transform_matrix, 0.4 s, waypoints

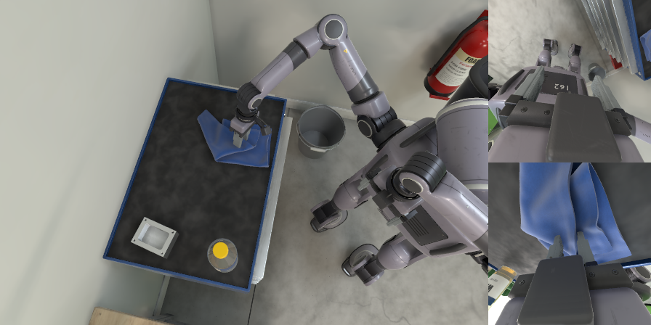R 394 -480 33, 23 10 -97, -90 -35 -25, 30. L 273 -55 293, 0 0 -100, 0 -100 0, 94. Camera 655 -55 1070, -20 -31 -93, -84 54 0
right matrix: 0.368 -0.902 0.227 0.394 -0.930 -0.353 0.104 -0.480 -0.014 -0.249 -0.968 0.033; gripper: 0.030
left matrix: 1.000 0.000 0.000 0.273 0.000 -1.000 -0.001 -0.055 0.000 0.001 -1.000 0.293; gripper: 0.094

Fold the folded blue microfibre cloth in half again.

right matrix: 0.367 -0.903 0.223 0.403 -0.930 -0.353 0.102 -0.476 -0.013 -0.245 -0.969 0.033
left matrix: 1.000 0.000 0.000 0.274 0.000 -1.000 -0.001 -0.055 0.000 0.001 -1.000 0.293
